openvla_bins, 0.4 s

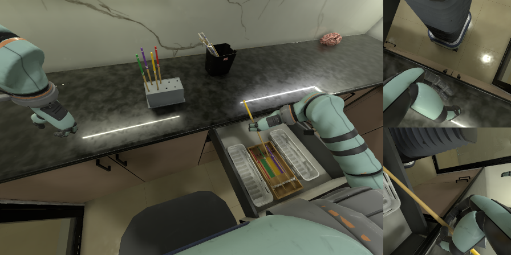R 253 -7 523, -12 3 99, -93 35 -12, 0, tips 15 30 90, 16 46 91, 5 37 58. L -370 5 335, -81 31 50, -59 -49 -64, 21, tips 13 -23 104, 17 -56 106, 3 -56 105. Base. Camera 681, 5 -54 -84

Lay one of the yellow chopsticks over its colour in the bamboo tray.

186 187 163 94 151 133 0 128 128 128 128 128 128 128 128 128 128 128 128 128 128 128 66 128 128 128 128 128 128 128 128 128 128 128 128
